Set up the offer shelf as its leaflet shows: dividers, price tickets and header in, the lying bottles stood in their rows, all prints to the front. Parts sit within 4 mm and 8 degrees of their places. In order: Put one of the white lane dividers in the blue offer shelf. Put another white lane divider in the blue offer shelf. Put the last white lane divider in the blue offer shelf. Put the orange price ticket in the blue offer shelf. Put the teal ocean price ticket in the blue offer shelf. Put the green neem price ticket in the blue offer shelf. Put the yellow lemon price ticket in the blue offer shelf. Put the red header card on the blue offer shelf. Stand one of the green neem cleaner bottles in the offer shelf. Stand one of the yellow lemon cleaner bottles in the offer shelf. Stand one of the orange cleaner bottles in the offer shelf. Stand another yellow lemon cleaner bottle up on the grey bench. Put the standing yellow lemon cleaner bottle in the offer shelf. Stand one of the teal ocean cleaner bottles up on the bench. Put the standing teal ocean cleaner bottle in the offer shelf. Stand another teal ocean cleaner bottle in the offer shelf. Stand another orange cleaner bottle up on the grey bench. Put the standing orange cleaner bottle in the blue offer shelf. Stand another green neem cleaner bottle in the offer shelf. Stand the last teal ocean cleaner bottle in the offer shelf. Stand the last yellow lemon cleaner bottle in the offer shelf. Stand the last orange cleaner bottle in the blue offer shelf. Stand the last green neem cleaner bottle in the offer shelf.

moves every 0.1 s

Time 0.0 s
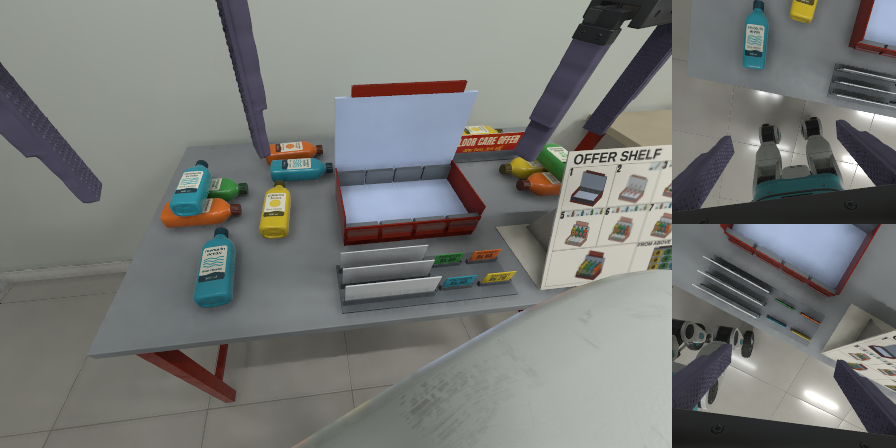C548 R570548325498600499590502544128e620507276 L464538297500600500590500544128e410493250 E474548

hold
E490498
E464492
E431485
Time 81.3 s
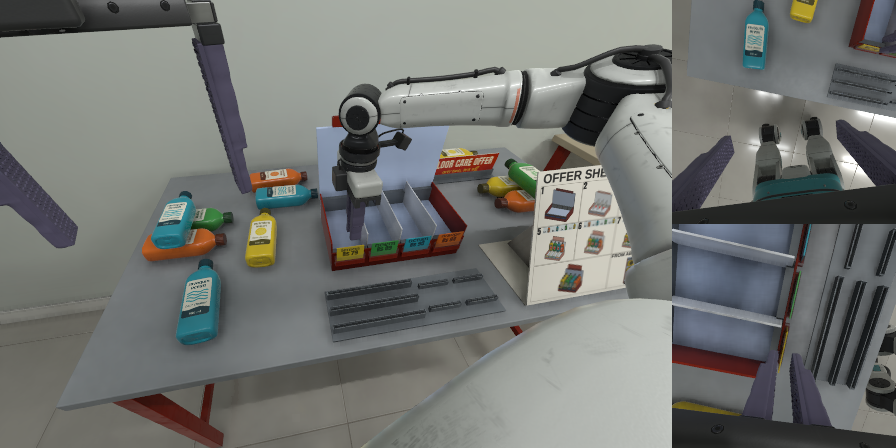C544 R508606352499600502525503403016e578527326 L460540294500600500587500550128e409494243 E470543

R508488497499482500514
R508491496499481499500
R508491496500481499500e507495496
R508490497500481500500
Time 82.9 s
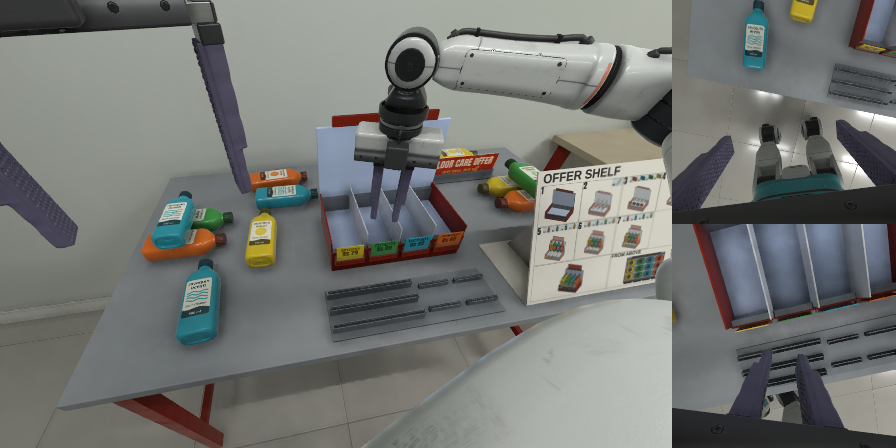C544 R522589346497600502598503483030e592525319 L460540294500600500587500550128e409494243 E470543

R506492497503481501500
R506492497503481502500
R506493497503482502500
R505493497503482502500
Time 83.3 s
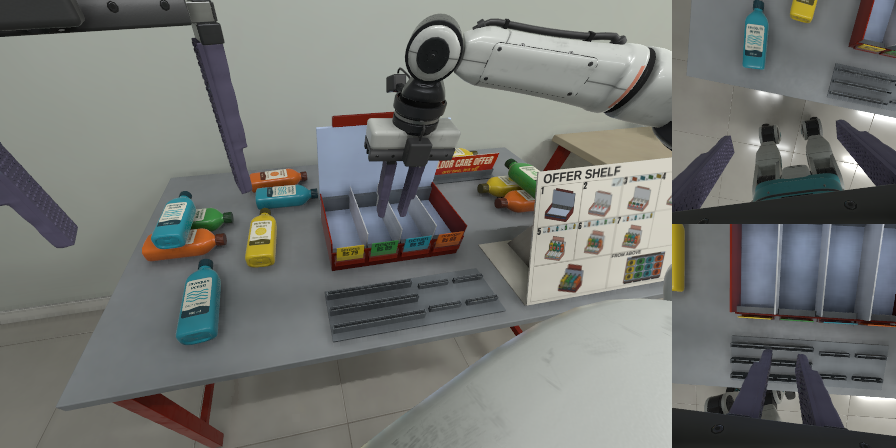C544 R525585345493600505599506512030e598526316 L460540294500600500587500550128e409494243 E470543

R505493496504482502500
R506493496504482502500
R505493496504482502500
R505493496503482502500
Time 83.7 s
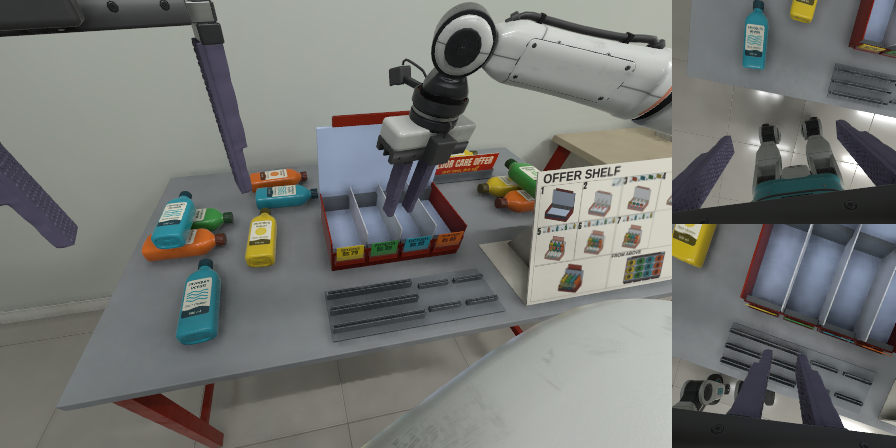C544 R527582343488599509592507539030e603529312 L460540294500600500587500550128e409494243 E470543

R505492497503482502500
R505492497503482502500
R505493496504482502500
R505493496504482502500
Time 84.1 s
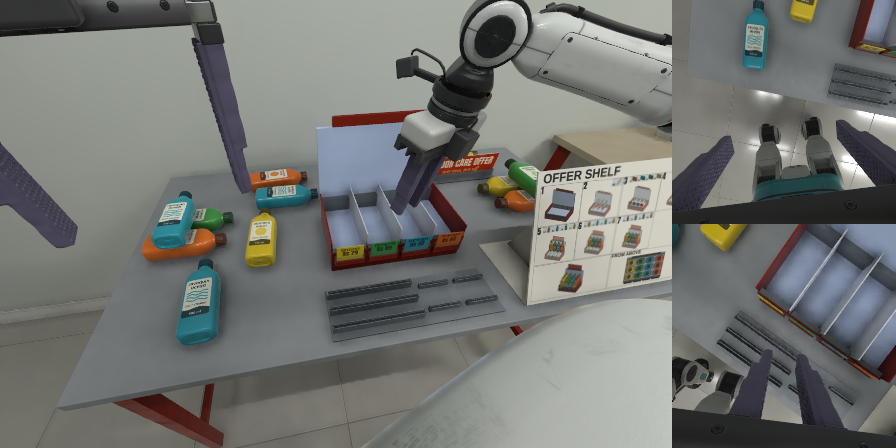C544 R529579342482598510577507563030e608531308 L460540294500600500587500550128e409494243 E470543

R505492495503482502500
R505492496503482502500
R505493496503482502500
R505493496503482503500
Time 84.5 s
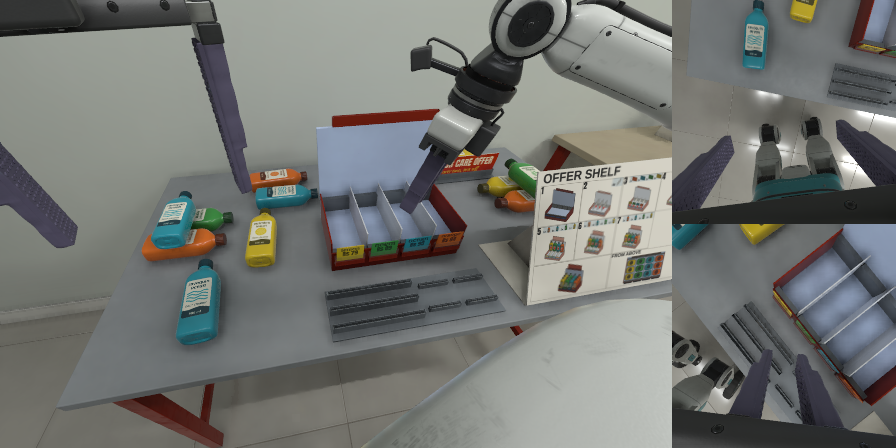C544 R531576340476597509557506582030e611533304 L460540294500600500587500550128e409494243 E470543

R505493496504482503500
R504494496504484502500
R504495497503486501500
R503496498502490501500
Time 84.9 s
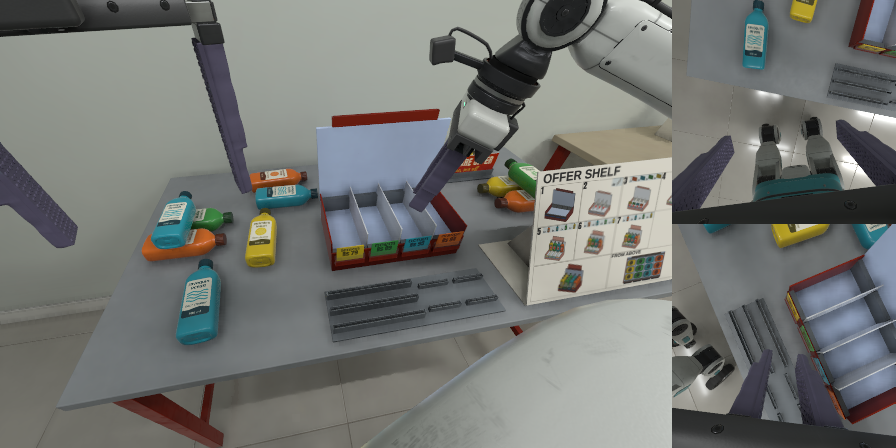C544 R533573339471595508535503594030e615535300 L460540294500600500587500550128e409494243 E470543

R501498498501494501500
R500499499
hold
hold
R500498500 L500498500
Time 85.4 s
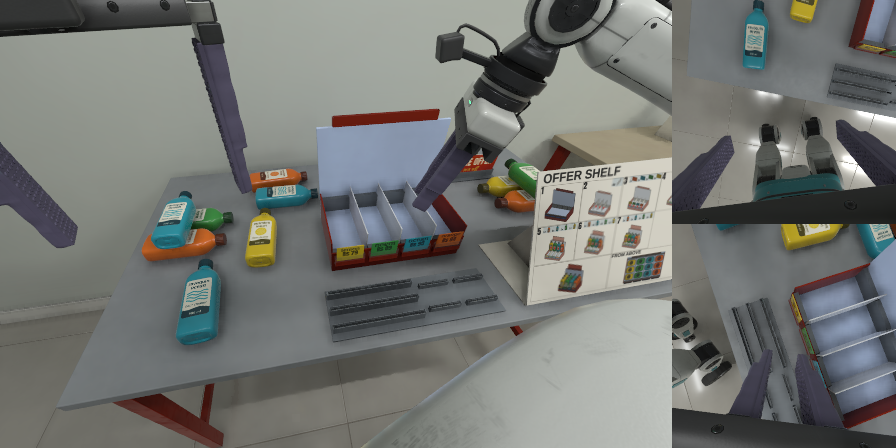C544 R533572338470595507530502595030e615536300 L460540294500600500587500550128e409494243 E470543

R500491500e500490500 L500491500e500493501
R500483500e500481500 L500483500e500484501
R500478500e500478500 L500479500e500479501
R500480500e500479500 L500480500e499480500
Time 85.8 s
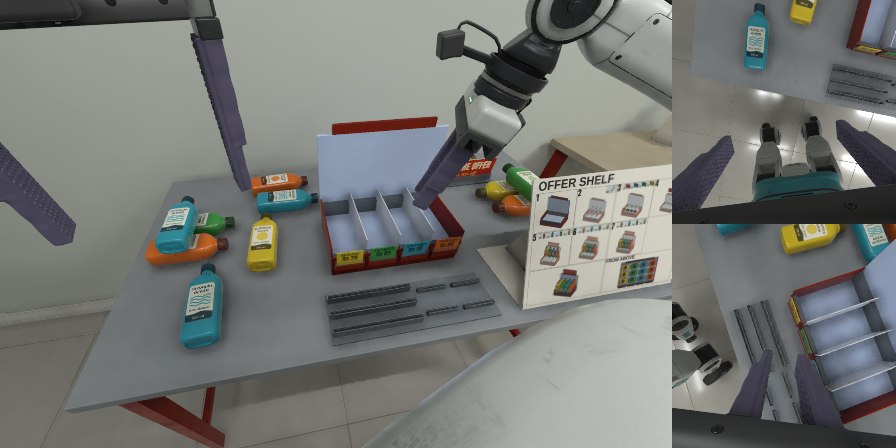C544 R533571338470595507530502595030e615535300 L460539294500600500587500550128e409494243 E470543

R500485500e500483500 L500485500e499484500
L500493500
hold
hold
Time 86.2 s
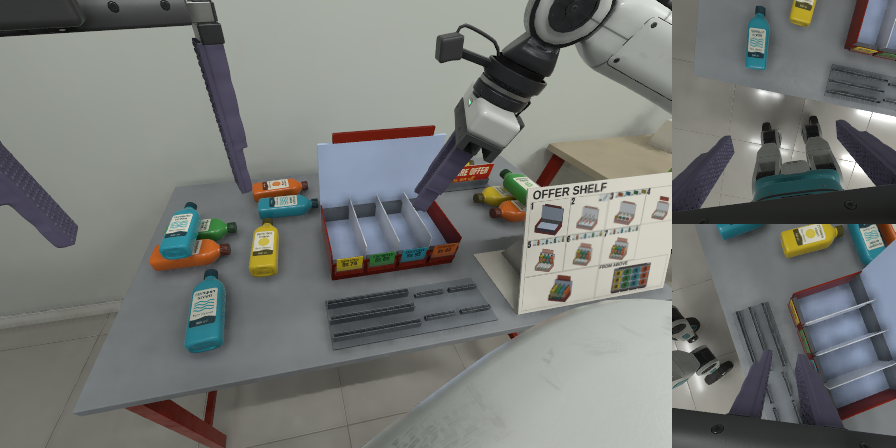C544 R533572338470595507530502595030e615535299 L460540294500600500587500550128e409494243 E470543

hold
hold
B500500502
B500500507
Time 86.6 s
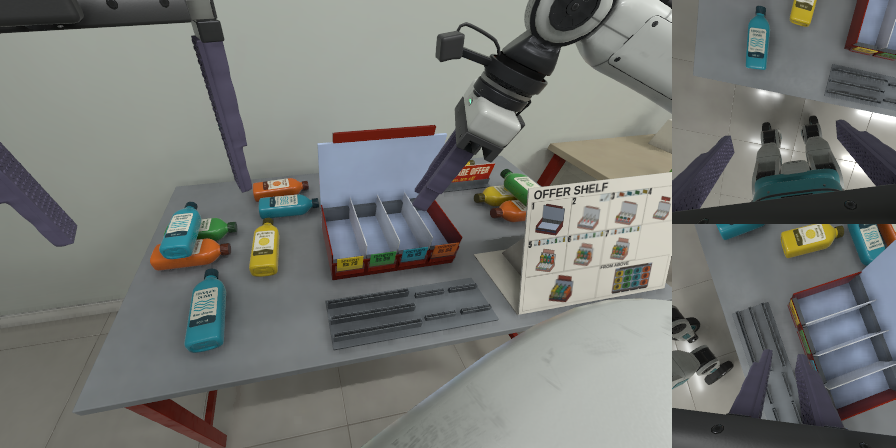C544 R533572338470595507530502595030e615535299 L460540294500600500587500550128e409494244 E470543

B500500514
B500500522
L499500499 B500500529
B500500536
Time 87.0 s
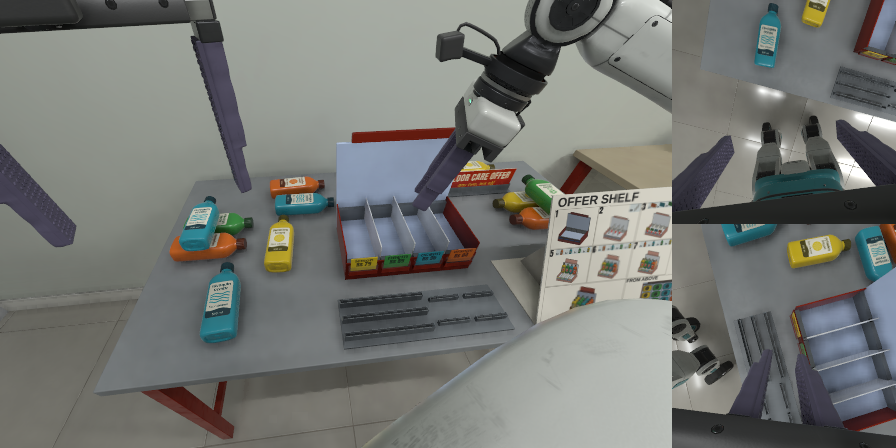C544 R533572338470595507530502595030e616535298 L460540294500600500587500550128e409494244 E470543

R499500501 B500500543
B500500550
B500500556
R500500500500499500500 B500500561
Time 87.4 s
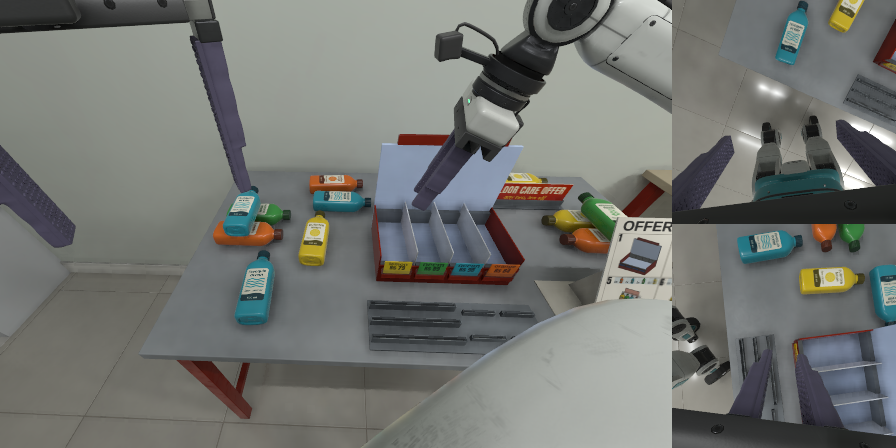C544 R533572338470595507530502595030e617535297 L460540294500600500587500550128e410494245 E470543

B500500565
L499500500 B500500570
R499499500 B500500574
B500500577
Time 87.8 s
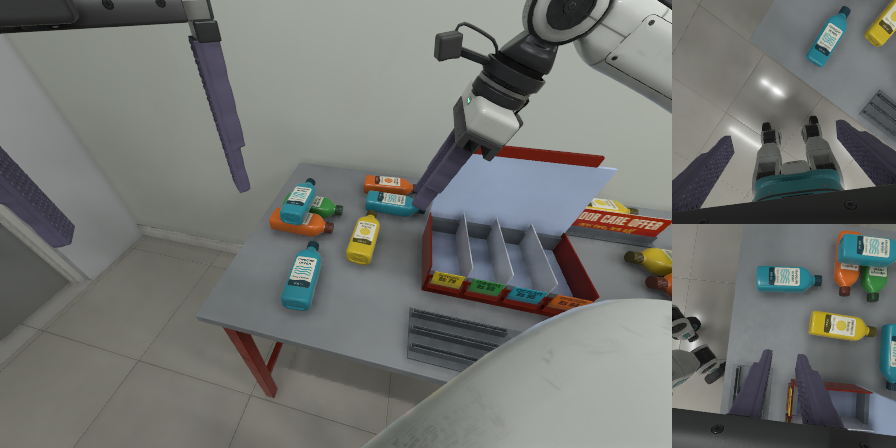C544 R533572338470595507529502596030e617535297 L460540294500600500587500550128e410494246 E470543

B500500580
R500500499 B500500582
B500500583
B500500583
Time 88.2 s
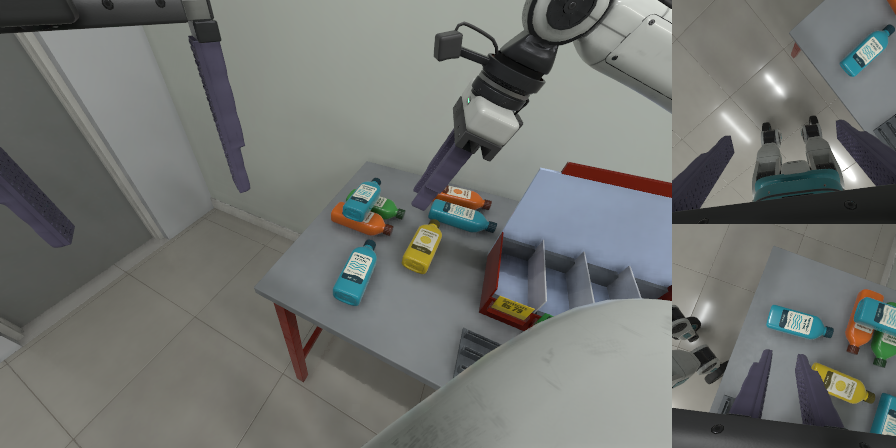C544 R533572338470595507529502596030e618535296 L460540294500600500587500550128e410494246 E470543

R500500500 B500500582
B500500581
B500500580
B500500578
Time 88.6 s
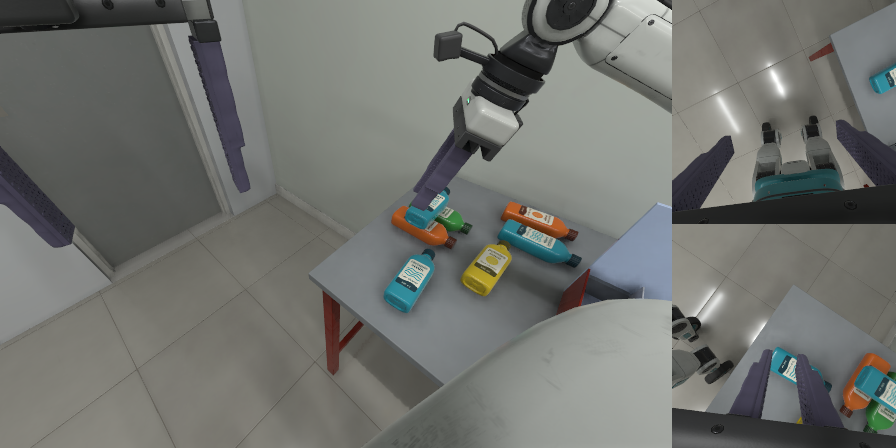C544 R533572338470595507529502596030e617535297 L460540294500600500587500550128e410494246 E470543

B500500575
B500500572
B500500567
B500500562
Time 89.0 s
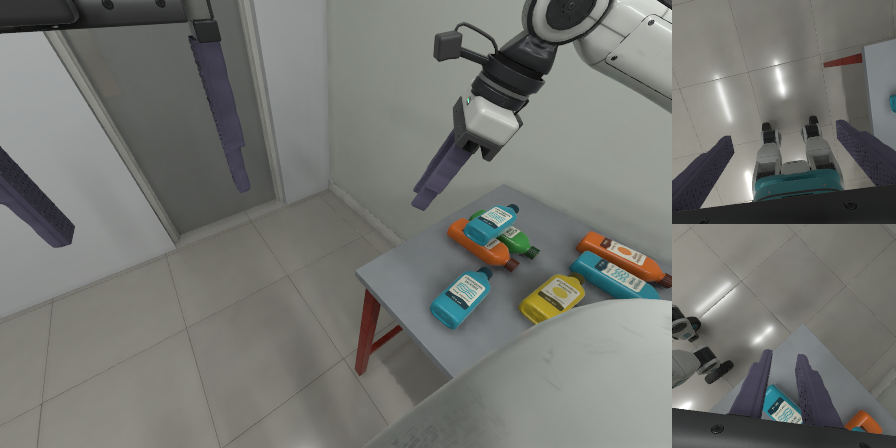C544 R533572338470595507529502596030e617535297 L460540294500600500587500550128e409494245 E470543

B500500557
R501500500 B500500552
B500500545
L501500500 B500500538
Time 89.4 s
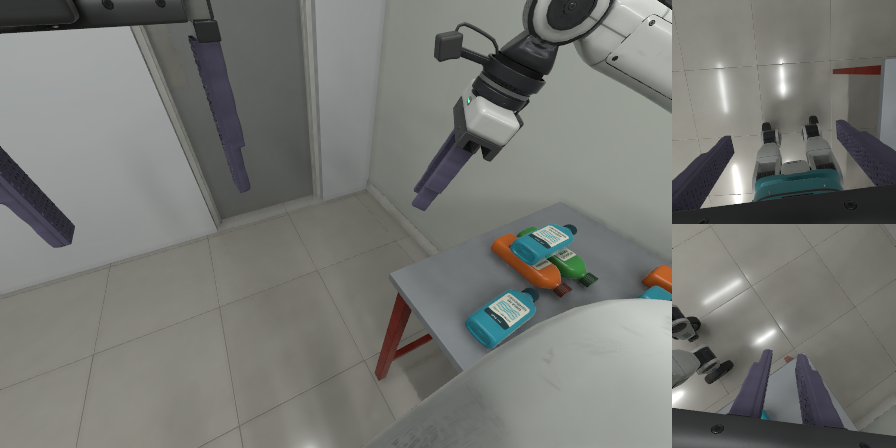C544 R533572338470595507529502596030e616535298 L460540294500600500587500550128e409494244 E470543

B500500531
R501500500 B500500524
B500500517
R501500500500501500500 L501500500 B500500509
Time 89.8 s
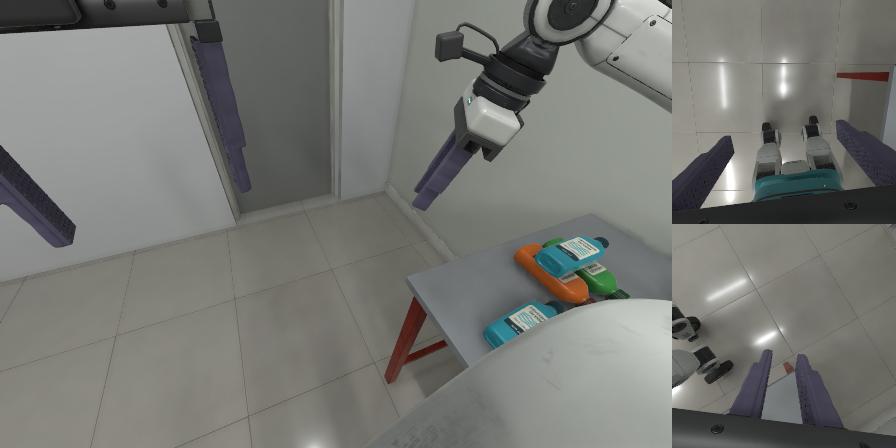C544 R533572338470595507529502596030e615535299 L460540294500600500587500550128e409494243 E470543

B499500503
B493500500
B485500500
R501499498 B477500500
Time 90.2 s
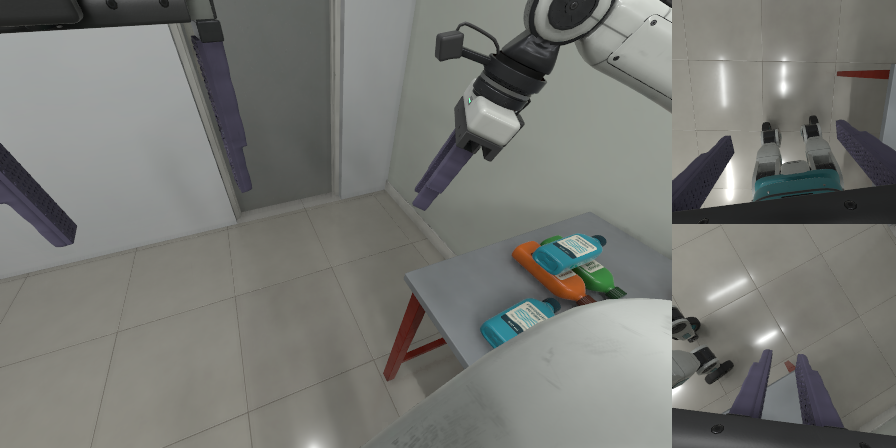C544 R533572338470595507530502595030e615535300 L460540294500600500587500550128e409494244 E470543

B470500500
B462500500
B456500500
B450500500
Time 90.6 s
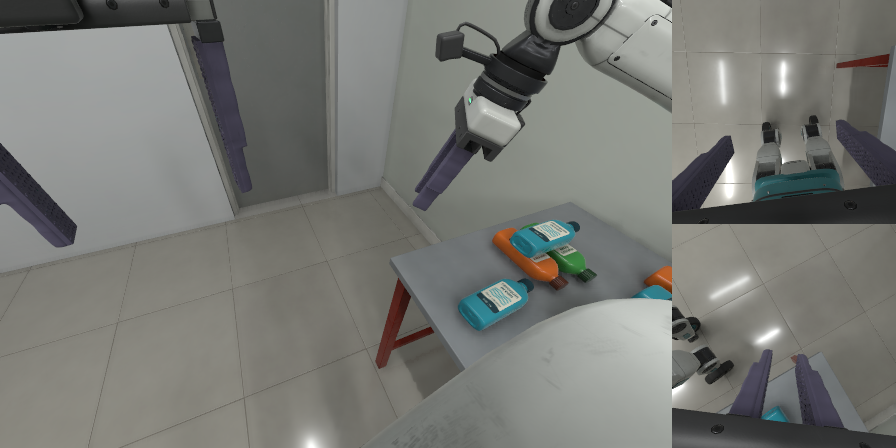C544 R533572338470595507530502595030e614535302 L460540294500600500587500550128e408494245 E470543

B444500500
B439500500
B436500500
B433500500
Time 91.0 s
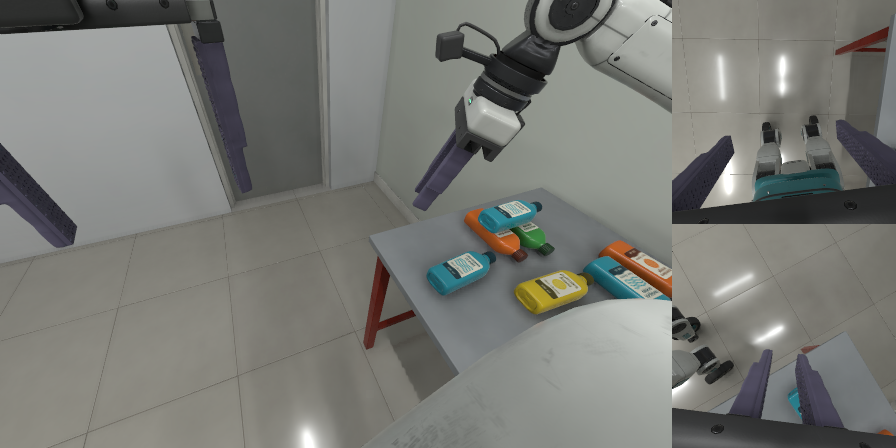C544 R533572338470595507530502595030e613535303 L460540294500600500587500550128e407494246 E470543

B431500500
B430500500
B429500500
B430500500
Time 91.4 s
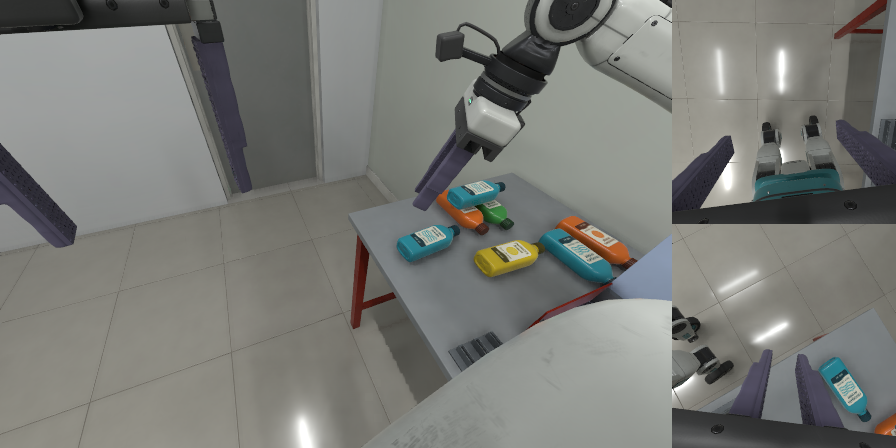C544 R533572338470595507530502595030e613535303 L460540294500600500587500550128e407494247 E470543

B432500500
B435500500
B438500500
B442500500
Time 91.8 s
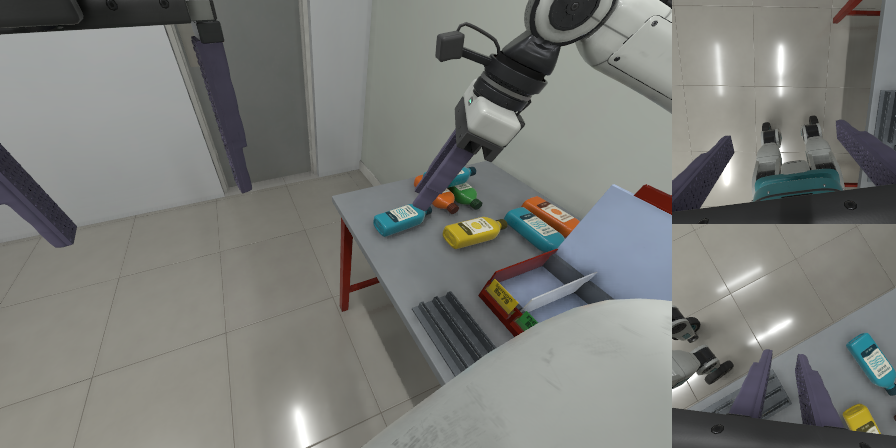C544 R533572338470595507530502595030e613535302 L460540294500600500587500550128e407494246 E470543

B447500500
B453500500
B459500500
B466500500
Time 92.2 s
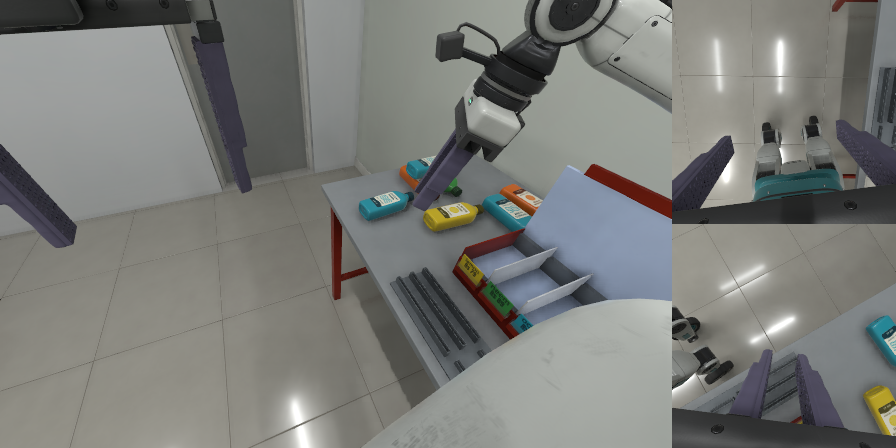C544 R533572338470595507530502595030e614535301 L460540294500600500587500550128e408494245 E470543

B474500500
B482500500
B490500500
B497500499
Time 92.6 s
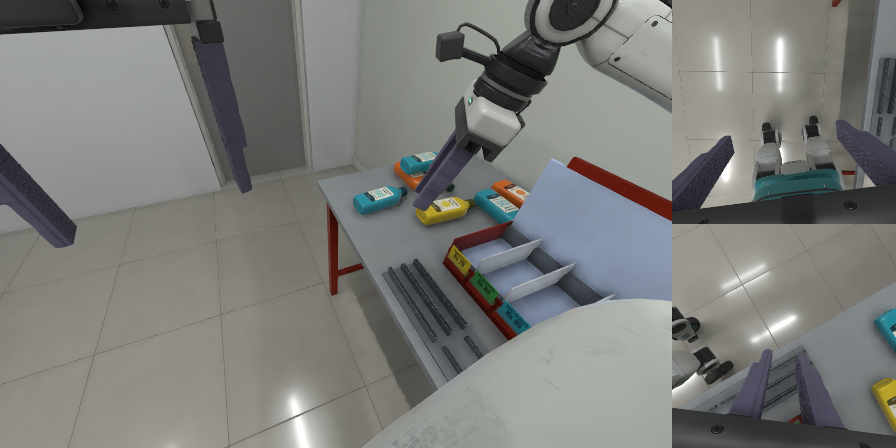C544 R533572338470595507530502595030e615535300 L460540294500600500587500550128e409494244 E470543

B500500493
B500500483
B500500472
L502499500 B500500462
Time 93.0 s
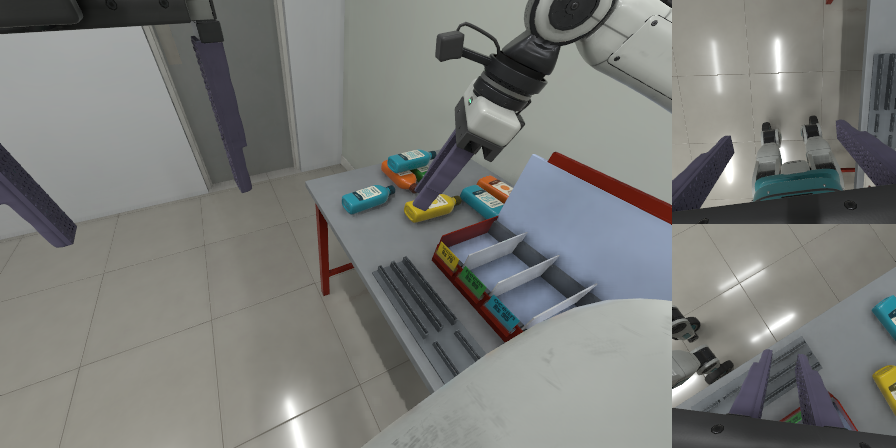C544 R533572338470595507530502595030e614535301 L460540294500600500587500550128e408494242 E470543

R501500500 B499500453
B499500445
B500500438
R501500500 B500500432
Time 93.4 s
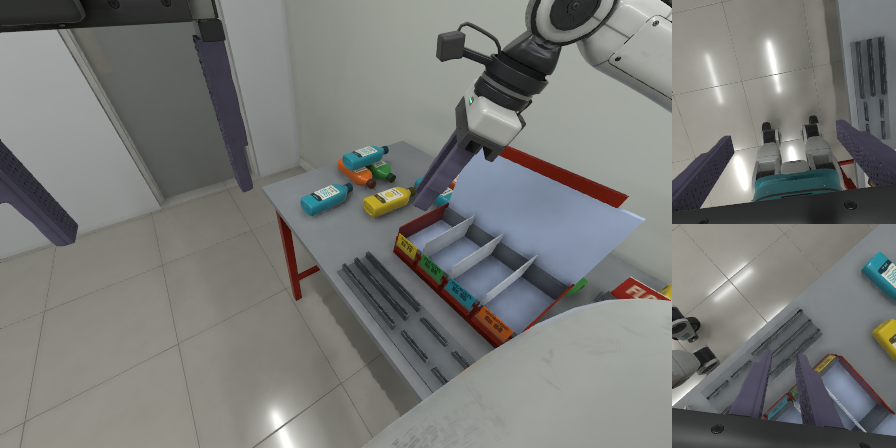C544 R534572338470595507530502595030e613535302 L460540294500600500587500550128e408494241 E470543

B500500428
R501500500 B500500424
L501500500 B500500421
B500500420
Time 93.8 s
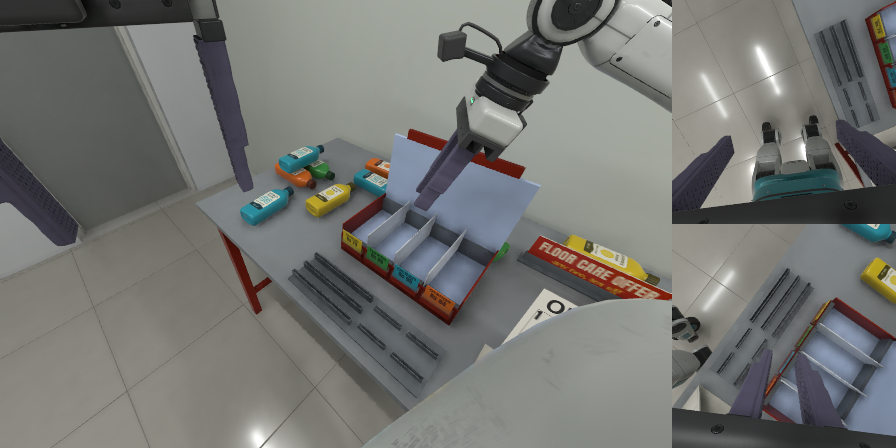C544 R534572338470595507530502595030e613536302 L460540294500600500587500550128e408494240 E470543

B500500421
B500500423
B500500427
B500500431
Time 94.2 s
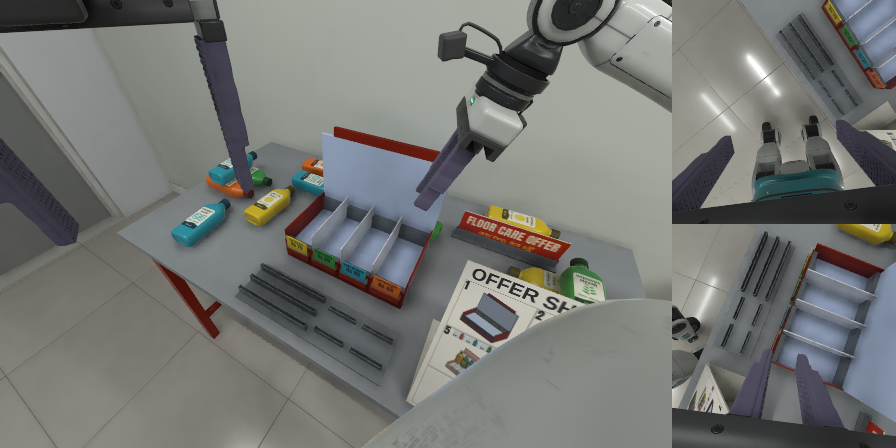C544 R534572338470595507530502595030e613536302 L460540294500600500587501550128e409494241 E470543

B500500436
B500500443
L499500500 B500500452
R499500500 B500500460
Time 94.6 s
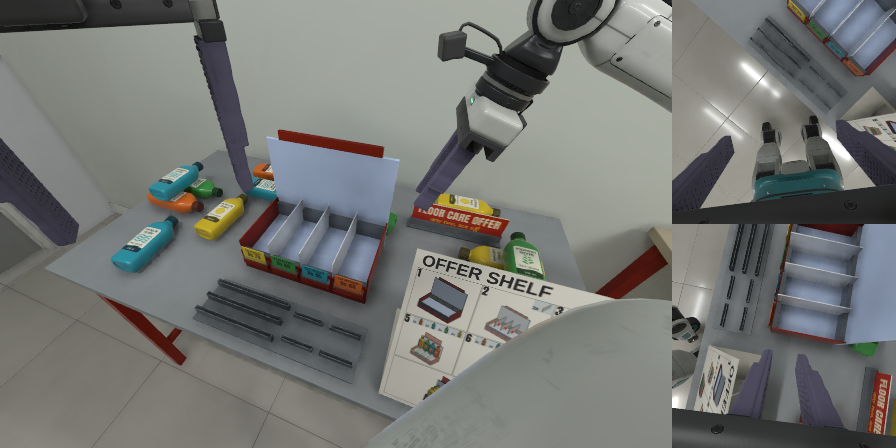C544 R534572338470595507530502595030e614536301 L460540294500600500587501550128e409494242 E470543

B500500469
R499500500 L499500499 B500500479
B500500490
R499500500
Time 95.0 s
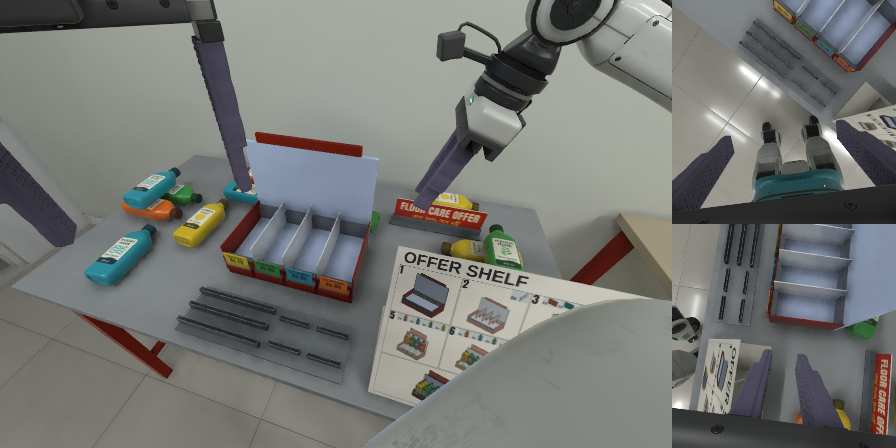C544 R533572338470595507530502595030e615535299 L460540294500600500587501550128e409494243 E470543

R499500500
hold
hold
hold
B505500500
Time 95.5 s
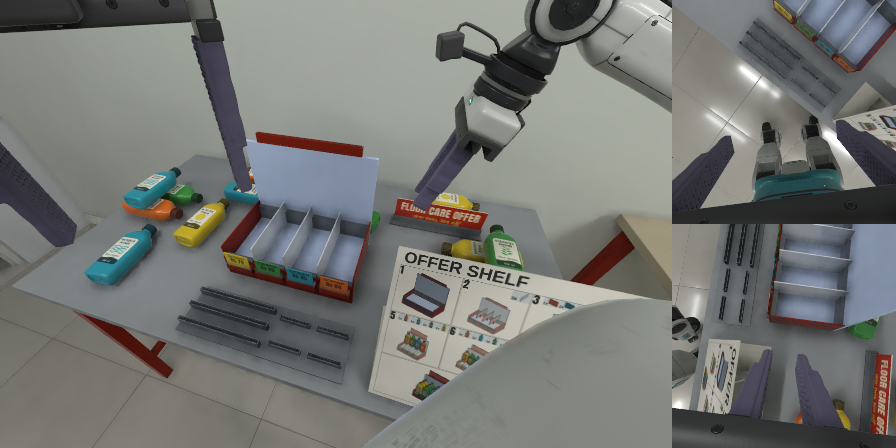C544 R533572338470595507530502595030e615535300 L460540294500600500587500550128e409494243 E470543

B518500500
B533500500
B539500500
B534500500
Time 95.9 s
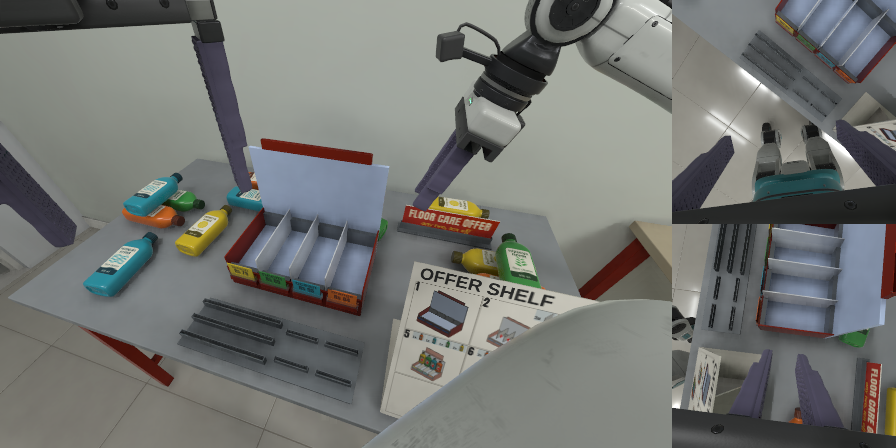C544 R533572338470595507530502595030e615535299 L460540294500600500587500550128e409494243 E470543

B519500500
hold
hold
hold
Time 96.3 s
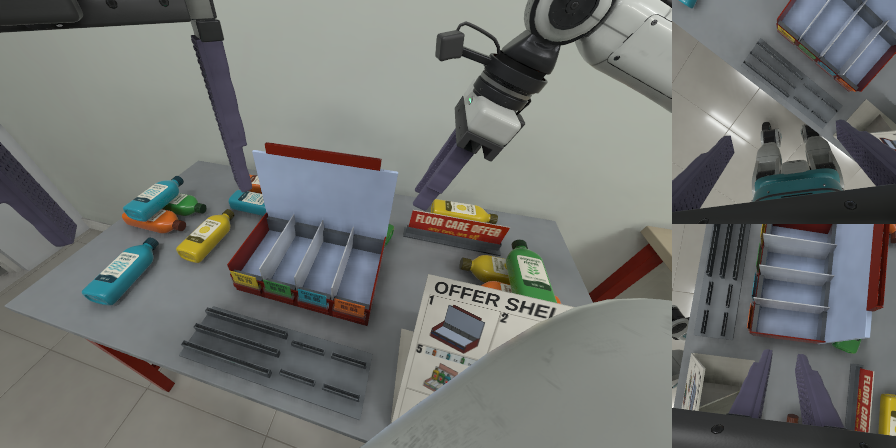C544 R533572338470595507530502595030e615535300 L460540294500600500587500550128e409494244 E470543

hold
hold
hold
R504502502
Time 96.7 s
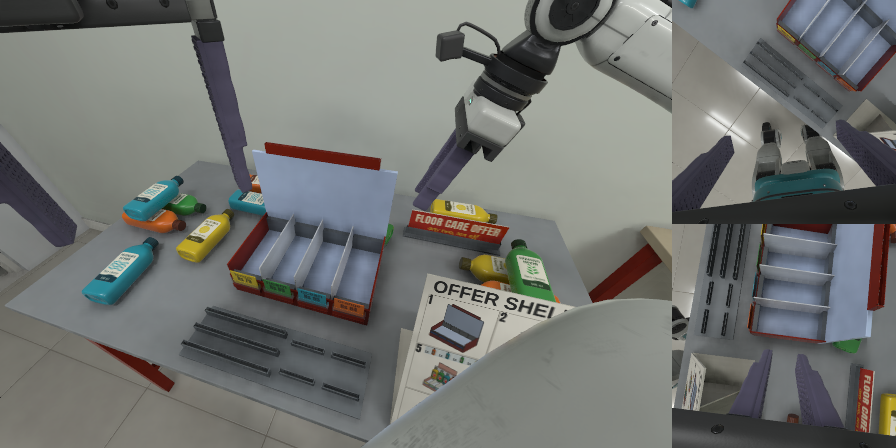C544 R533572338470595507530502595030e615535300 L460540294500600500587500550128e409494243 E470543

R509504507
R518508514
R526511519
R532513524
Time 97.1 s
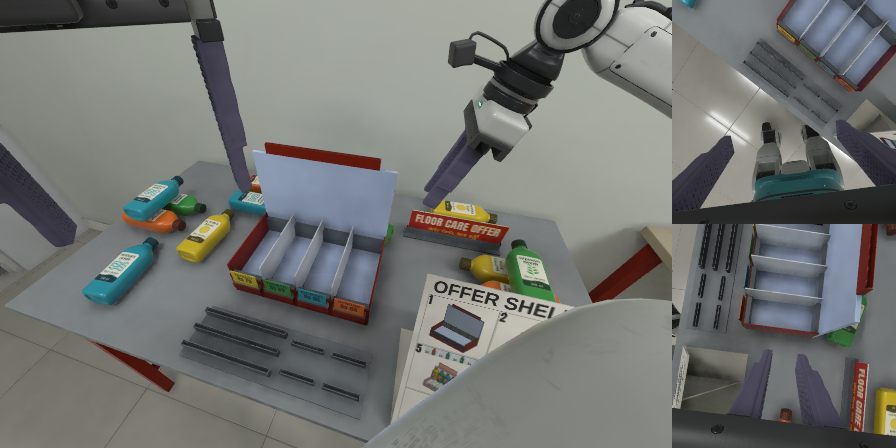C544 R541575344470595507530502595030e617538296 L460540294500600500587500550128e409494243 E470543

R536515527
R538517528
R538517528501499500500
R538517529
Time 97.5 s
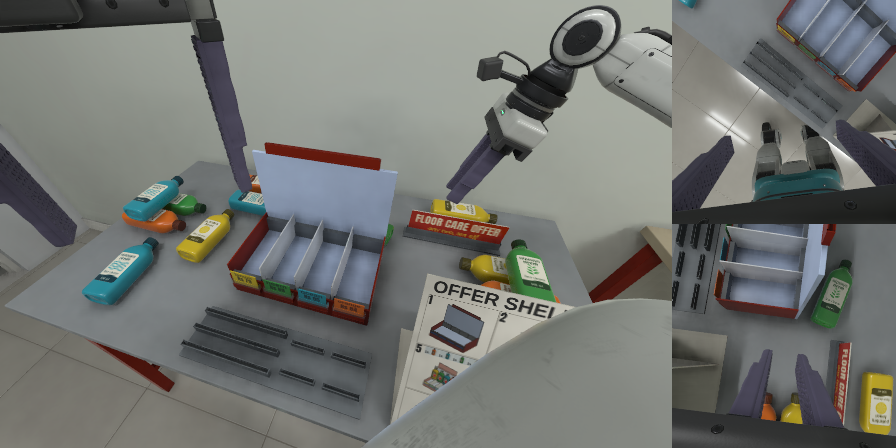C544 R557582356469595507529503596030e620541292 L460540294500600500587500550128e409494243 E470543

R538517529
R537518530
R534520530
R529524532
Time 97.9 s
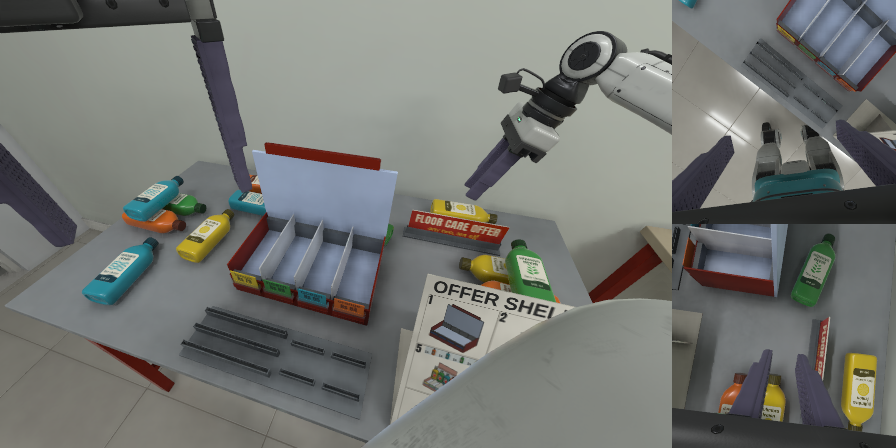C544 R573590368469595507529503596030e619540293 L460540294500600500587500550128e409494243 E470543

R524528533
R518531534
R514534533
R511535529501500499500e480495524
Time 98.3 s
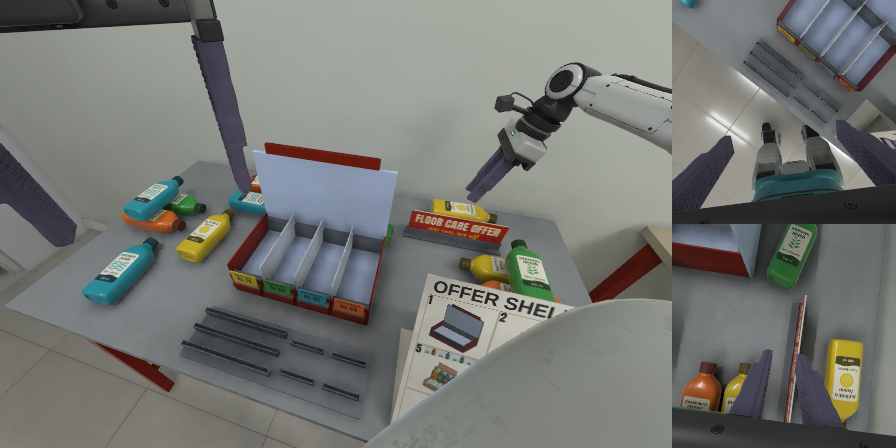C544 R582604382469595506528503596030e613538302 L460540294500600500587500550128e409494243 E470543

R508533524
R504529515
R501526506
R499518502
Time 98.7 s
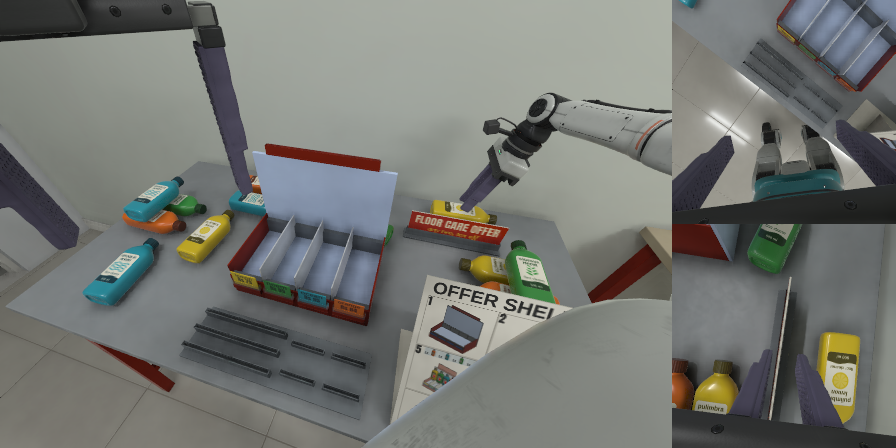C544 R585618389470595507528502596030e607539309 L460540294500600500587500550128e409495243 E470543

R499511501
hold
hold
hold
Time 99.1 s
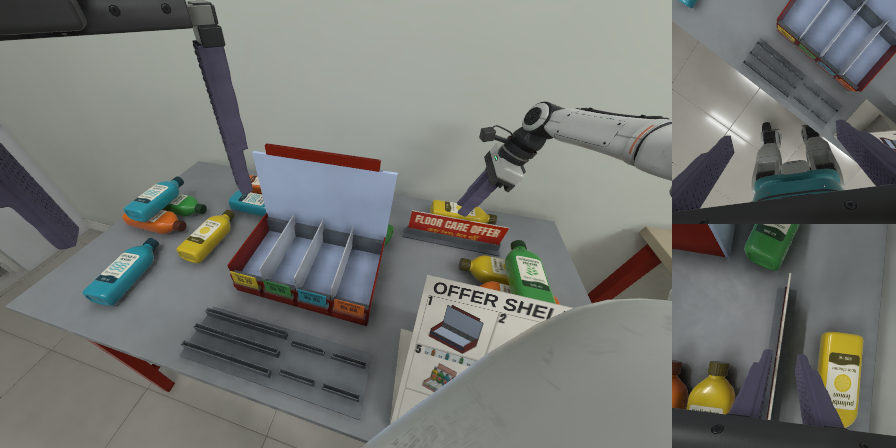C544 R584620389470595507528502596030e607540309 L460540294500600500587500550128e409495243 E470543

R499502500500500500490
R499504499
R499507498
R499510497
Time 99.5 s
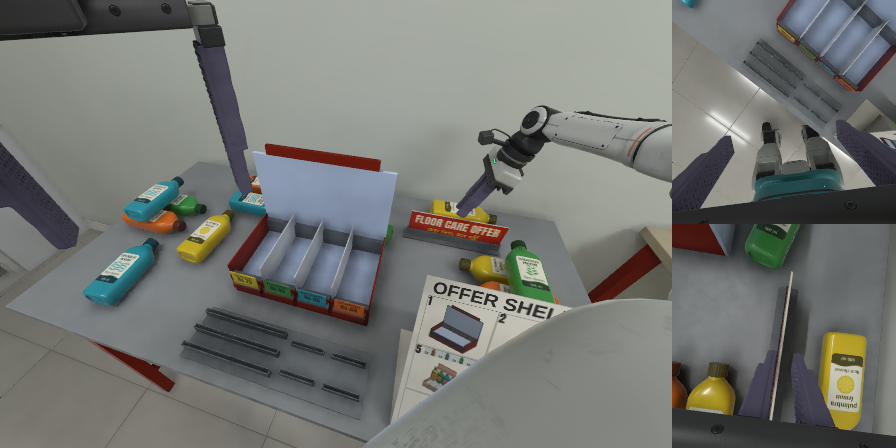C544 R584623389470595507528502596020e607541309 L460540294500600500587500550128e409495243 E470543

R499514497
R499516497
R498516499
R499516500
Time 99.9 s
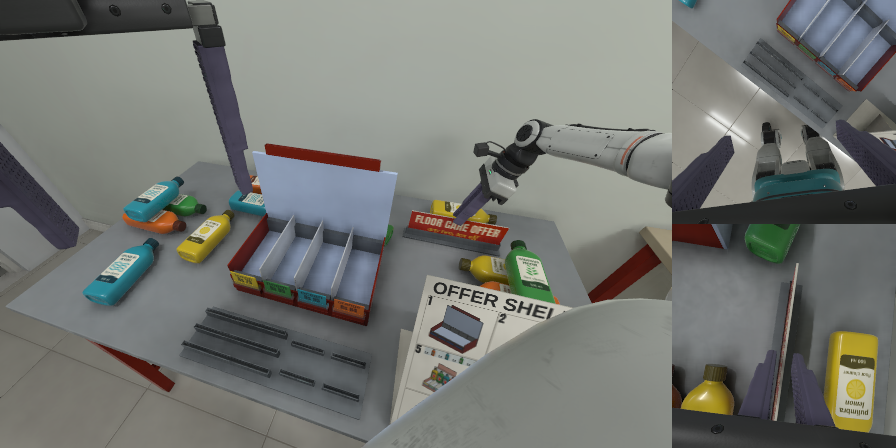C544 R583629388470595507528502596020e606542310 L460540294500600500587500550128e409495243 E470543

R500515500
R500513500e495500504 Le501500500
R500509500
R500504501
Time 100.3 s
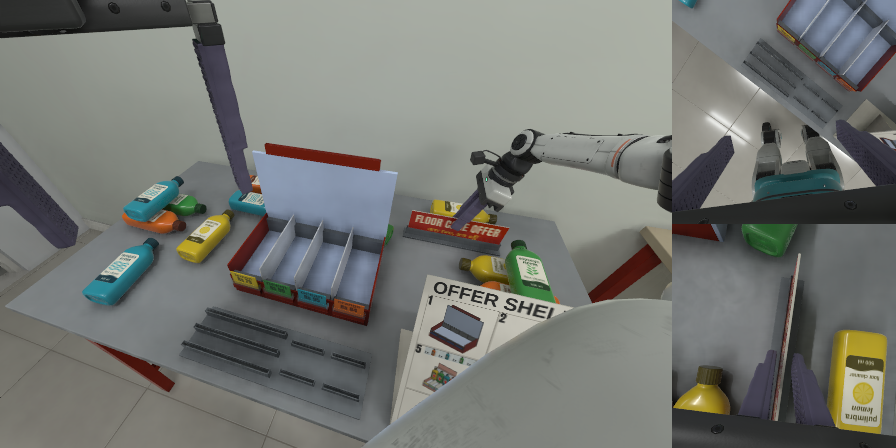C544 R583634388470595507528502596020e605542311 L460540294500600500587500550128e409494243 E470543

R500503500
hold
R500500500
hold
R500500500500500500480
R500500500
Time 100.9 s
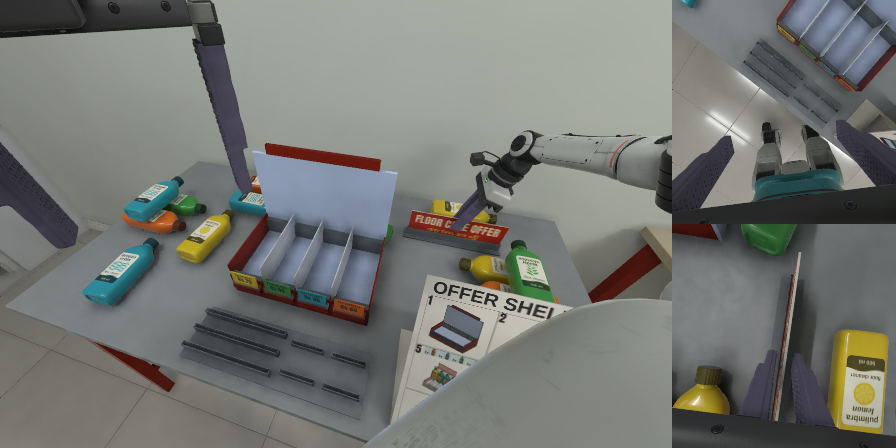C544 R583635388470595507528502596020e604543312 L460540294500600500587500550128e409494243 E470543

hold
hold
R500499500
R500497500
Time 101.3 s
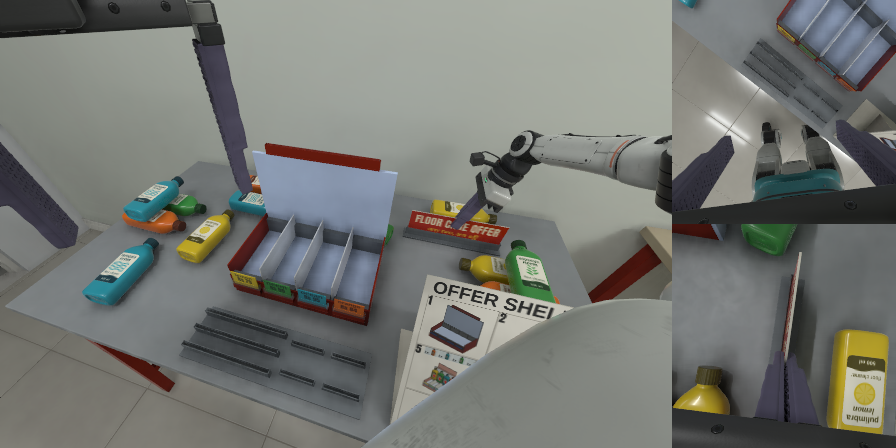C544 R583634388470595507528502596002e604543311 L460540294500600500587500550128e409494243 E470543

R500493500
R500486500
R500479500
R499471500
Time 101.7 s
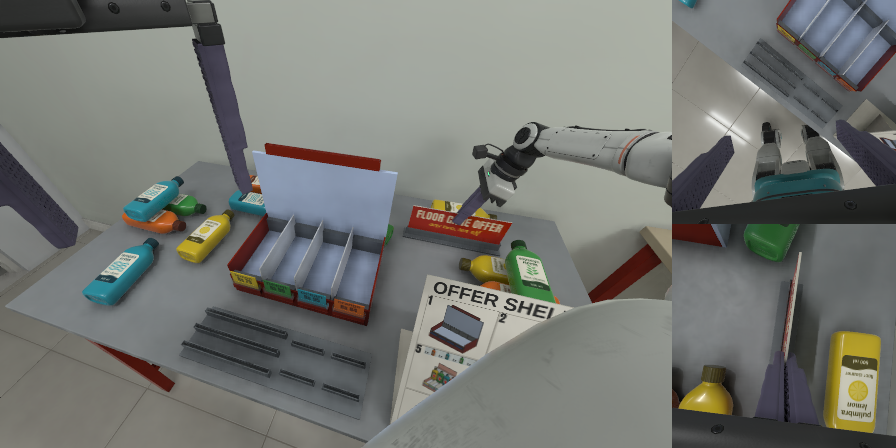C544 R583629388470595507528502596002e606541310 L460540294500600500587500550128e409494243 E470543

R497466500
R492462499
R487460498
R484460497499500500500
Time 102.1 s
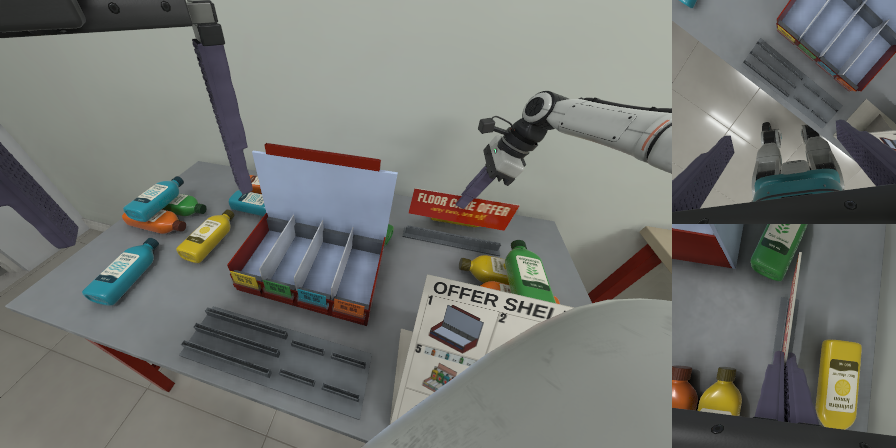C544 R580612388470595508529501596002e609538307 L460540294500600500587500550128e409494243 E470543

R483460497
R482460497
R482460496
R482459497
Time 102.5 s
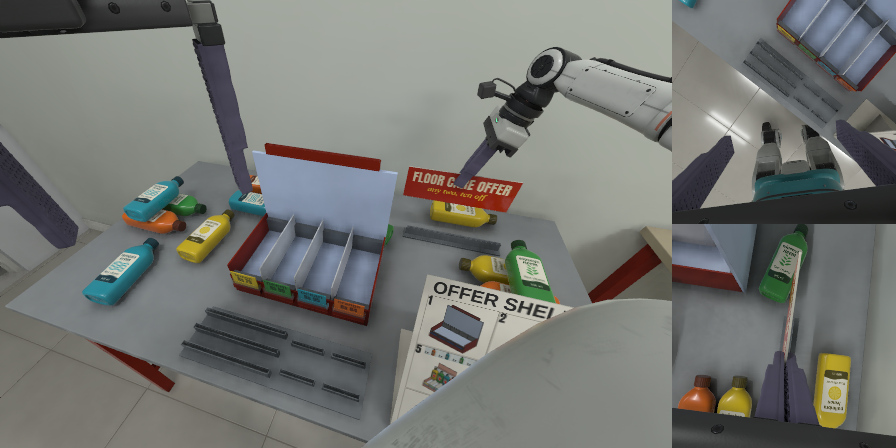C544 R573595386470595507529502596002e609536307 L460540294500600500587500550128e409494243 E470543

R482459497e494487504
R482459497
R481458497
R482460496
